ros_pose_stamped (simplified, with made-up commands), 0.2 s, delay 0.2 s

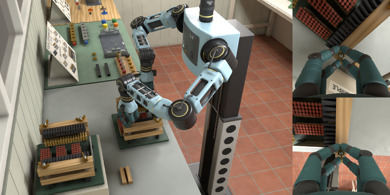R 299 -109 150, 0 0 -100, 6 -100 0, 0, tips 18 -9 130, 19 5 130, -19 8 131, -19 -5 131. L 439 110 149, 0 0 -100, -67 74 0, 0, tips 19 5 130, 19 -9 130, -19 -6 130, -19 8 131. Base. Camera 622 1228 1115, -19 -79 -59, -97 24 -1
right_pose: {position: {x: 0.2991, y: -0.1090, z: 0.1497}, orientation: {x: 1.000, y: 0.030, z: -0.002, w: 0.001}}
right_gripper: {position: 0.0000}
right_thumb: {thumb_x: 0.0182, thumb_y: -0.0087, thumb_z: 0.1300}
right_index: {index_x: 0.0186, index_y: 0.0050, index_z: 0.1302}
right_middle: {middle_x: -0.0186, middle_y: 0.0083, middle_z: 0.1307}
right_ring: {ring_x: -0.0186, ring_y: -0.0054, ring_z: 0.1306}
left_pose: {position: {x: 0.4395, y: 0.1102, z: 0.1493}, orientation: {x: -0.359, y: 0.933, z: 0.000, w: 0.001}}
left_gripper: {position: 0.0000}
left_thumb: {thumb_x: 0.0188, thumb_y: 0.0048, thumb_z: 0.1300}
left_index: {index_x: 0.0186, index_y: -0.0088, index_z: 0.1305}
left_middle: {middle_x: -0.0186, middle_y: -0.0057, middle_z: 0.1302}
left_ring: {ring_x: -0.0186, ring_y: 0.0079, ring_z: 0.1312}
base: {forward: 0.0000, left: 0.0000, turn_left: 0.000}

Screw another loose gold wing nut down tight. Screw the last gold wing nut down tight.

right_pose: {position: {x: 0.2983, y: -0.1088, z: 0.1501}, orientation: {x: 0.879, y: -0.476, z: -0.001, w: 0.002}}
right_gripper: {position: 0.0002}
right_thumb: {thumb_x: 0.0183, thumb_y: 0.0113, thumb_z: 0.1190}
right_index: {index_x: 0.0186, index_y: -0.0233, index_z: 0.1100}
right_middle: {middle_x: -0.0186, middle_y: -0.0251, middle_z: 0.1081}
right_ring: {ring_x: -0.0186, ring_y: 0.0244, ring_z: 0.1093}
left_pose: {position: {x: 0.4397, y: 0.1104, z: 0.1498}, orientation: {x: 0.157, y: 0.988, z: -0.001, w: 0.000}}
left_thumb: {thumb_x: 0.0186, thumb_y: -0.0153, thumb_z: 0.1180}
left_index: {index_x: 0.0186, index_y: 0.0232, index_z: 0.1092}
left_middle: {middle_x: -0.0186, middle_y: 0.0236, middle_z: 0.1099}
left_ring: {ring_x: -0.0186, ring_y: -0.0251, ring_z: 0.1079}
base: {forward: 0.0001, left: 0.0000, turn_left: 0.000}
